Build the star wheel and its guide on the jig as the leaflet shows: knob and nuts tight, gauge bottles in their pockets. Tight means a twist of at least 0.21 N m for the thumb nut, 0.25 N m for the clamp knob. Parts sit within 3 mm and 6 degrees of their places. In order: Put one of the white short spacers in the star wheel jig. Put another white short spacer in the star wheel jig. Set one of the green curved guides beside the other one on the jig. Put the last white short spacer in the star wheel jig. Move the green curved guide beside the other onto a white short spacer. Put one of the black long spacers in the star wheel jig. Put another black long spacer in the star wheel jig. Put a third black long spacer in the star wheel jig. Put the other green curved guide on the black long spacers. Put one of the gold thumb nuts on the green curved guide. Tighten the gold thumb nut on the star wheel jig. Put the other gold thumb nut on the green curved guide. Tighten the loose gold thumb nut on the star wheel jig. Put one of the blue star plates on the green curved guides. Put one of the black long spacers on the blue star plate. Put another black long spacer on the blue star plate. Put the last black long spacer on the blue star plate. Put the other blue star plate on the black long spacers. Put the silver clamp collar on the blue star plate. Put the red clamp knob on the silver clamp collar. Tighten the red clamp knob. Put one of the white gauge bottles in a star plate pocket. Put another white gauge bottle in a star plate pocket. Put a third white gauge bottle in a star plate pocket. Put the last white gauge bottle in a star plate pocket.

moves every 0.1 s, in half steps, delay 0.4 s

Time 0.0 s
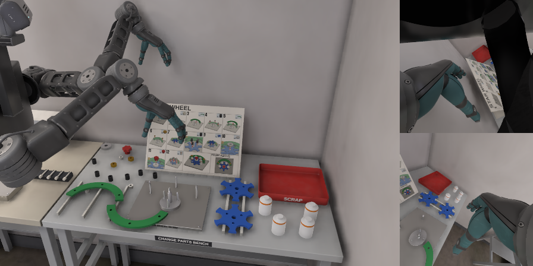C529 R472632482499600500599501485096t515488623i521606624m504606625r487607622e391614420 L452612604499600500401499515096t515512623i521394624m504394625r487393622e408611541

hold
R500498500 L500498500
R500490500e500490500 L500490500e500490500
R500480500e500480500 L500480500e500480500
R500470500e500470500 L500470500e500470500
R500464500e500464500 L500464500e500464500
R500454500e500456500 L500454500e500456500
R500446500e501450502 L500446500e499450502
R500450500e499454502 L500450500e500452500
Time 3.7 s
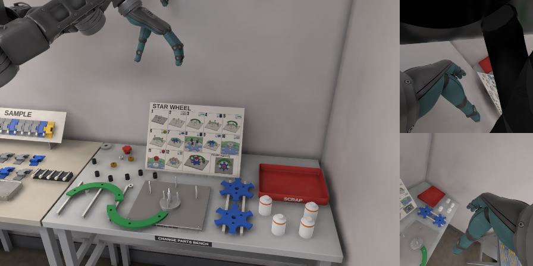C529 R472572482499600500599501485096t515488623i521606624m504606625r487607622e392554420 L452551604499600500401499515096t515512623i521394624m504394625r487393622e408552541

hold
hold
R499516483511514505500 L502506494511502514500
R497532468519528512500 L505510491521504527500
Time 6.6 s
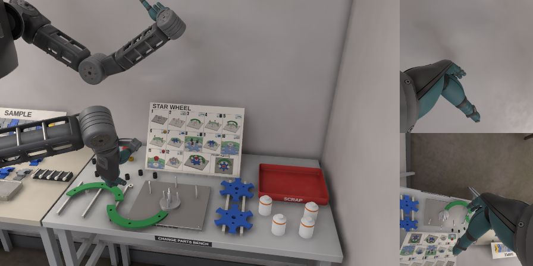C529 R450638450534543584452584476096t515488623i521606624m504606625r487607622e359594393 L452550590438441552472455415096t515512623i521394624m504394625r487393622e403606565

R468548497537562538500 L515504427568506543500e449540566
R472542496537562538500 L515514415568506543500
R474540496537562538500 L512520405568506543500
R478536491537562536500 L507532400568504545500
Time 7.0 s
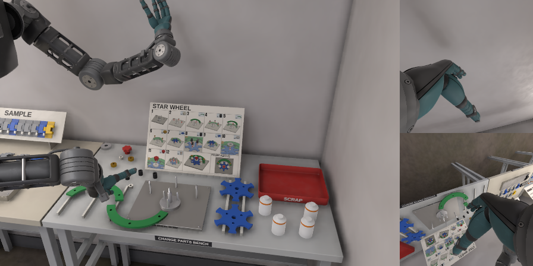C529 R443652448559535573430567525096t515488623i521606624m504606625r487607622e346600390 L456547579461409515474495404096t515512623i521394624m504394625r487393622e396616581

R478532489537562536500 L502540394568502545500
R481530488536562534500 L497552391568502545500
R481528486534560533500 L491560391566500543500
R482528484534558533500 L483570395565498540500
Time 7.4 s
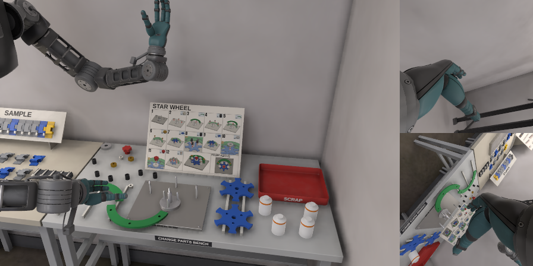C529 R437661447578538550438534570096t515488623i521606624m504606625r487607622e334604389 L460550560490405469464532413096t515512623i521394624m504394625r487393622e385623595

R484524483532558533500 L477574401563498540500
R483524480531558530500 L473580410562498537500
R481524480531556530500 L466584419559496534500
R479524481529554529500 L461584428557496532500
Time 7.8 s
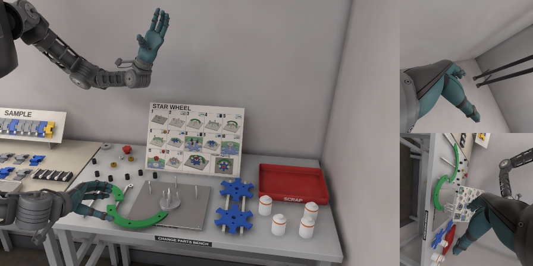C529 R433669443583552521478496597096t515488623i521606624m504606625r487607622e321605388 L460564532519438424446558439096t515512623i521394624m504394625r487393622e373626610

R477522480527554529500 L456584437557496532500
R474522482525552526500 L454588451556496529500
R472520483524550526500 L453592463556494529500e395526389
R472520488524548526500 L453590476557494527500e431508446
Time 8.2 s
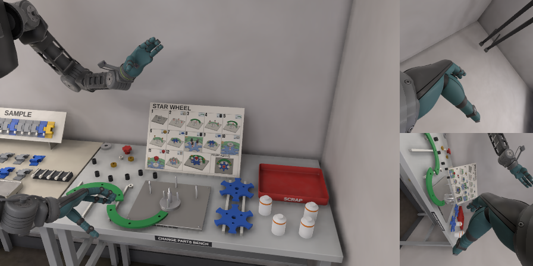C529 R429674439575566503518475595096t515488623i521606624m504606625r487607622e316605388 L455581514531478407432563462096t515512623i521394624m504394625r487393622e363631609

R472518489522546525500 L453586484555494527500e456500487
R467514492520544525500e491490495 L450584491553494526500e476498516
R466512494520544525500e491490495 L451580498551494524500e496498534
R466510496518542524500e490494497 L453574505550496521500e517496549
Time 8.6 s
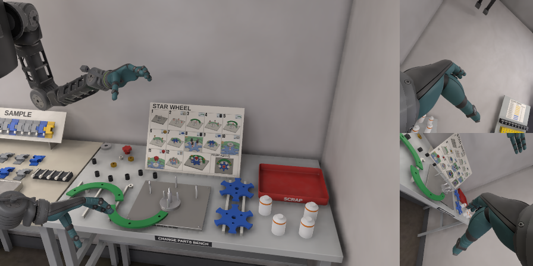C529 R422680434556582490562466571096t515488623i521606624m504606625r487607622e310604387 L443604502533529410418556488096t515512623i521394624m504394625r487393622e335641583

R467508498515538521500e490496499 L458564508544496520500e533494552
R479504500509524513500 L475538507528496512500e527496535
R492502500 L491514503511500505500e513498512
Le504500501
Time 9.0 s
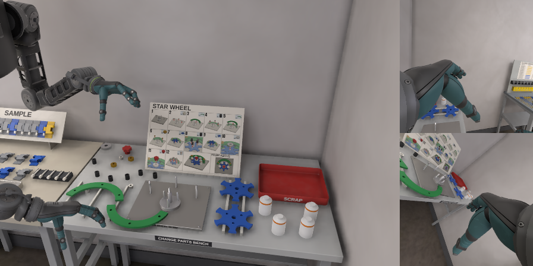C529 R415683432538592488584471545096t515488623i521606624m504606625r487607622e309602386 L434621501529562427410544502096t515512623i521394624m504394625r487393622e332641586

hold
R498500501502502501500 L498504501504500501500
R485502502508514509500 L481522507519498508500
R470502503511528518500 L463542512533496514500
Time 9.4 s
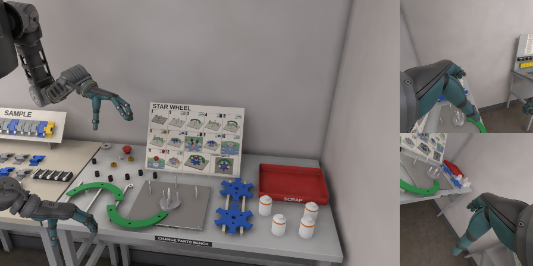C529 R410685432526596489594477526096t515488623i521606624m504606625r487607622e307602386 L428631503524578442406534508096t515512623i521394624m504394625r487393622e336640593

R461500505515536521500 L455550518540496518500
R460498507515538521500 L456546520542496519500e511500493
R460494509514536523500 L458540521542498519500e534498506
R461494511512532522500 L458536521540498518500e541498504
